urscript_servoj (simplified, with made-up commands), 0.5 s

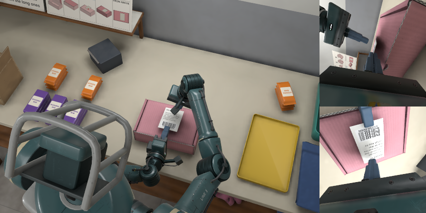R joints 68 1 -56 60 63 -92 33, 556 43 121, 2 27 -96, -28 92 26, 0. L joints 18 7 -67 104 -61 -89 165, 458 32 99, 95 29 -14, -13 -4 -99, 0. Torso joints 369. Base. Camera -124 -363 1305, 45 33 -83, 55 -83 -3
right: servoj([1.1809, 0.0215, -0.9783, 1.0558, 1.0972, -1.6081, 0.5726])
right: rq_move(255)
left: servoj([0.3219, 0.1226, -1.1612, 1.8161, -1.0682, -1.5581, 2.8832])
left: rq_move(255)
set_torso([0.369])
set_base([0.000, 0.000, 0.0000])

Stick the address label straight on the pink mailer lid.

right: servoj([1.1406, -0.0047, -1.0003, 1.0246, 1.0670, -1.5520, 0.5647])
left: servoj([0.3170, 0.1307, -1.1846, 1.7886, -1.0738, -1.5608, 2.9265])
set_base([0.000, 0.000, -0.0004])
